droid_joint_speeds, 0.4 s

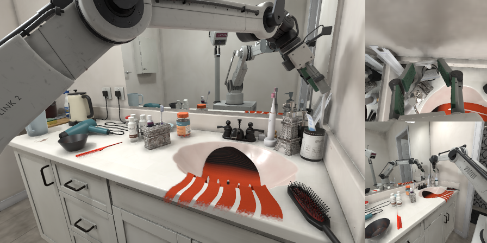R joints 28 52 88 -29 68 57, 822 -545 250, 12 -58 -81, -98 -19 0, 45. Torso joints 205. Base. Camera 77 -440 325, 84 47 -26, 48 -88 -5

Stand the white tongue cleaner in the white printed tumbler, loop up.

[0.02, 0.05, 0.18, 0.01, -0.01, -0.01, 0.70, 0.000, 0.000, 0.000, 0.000]
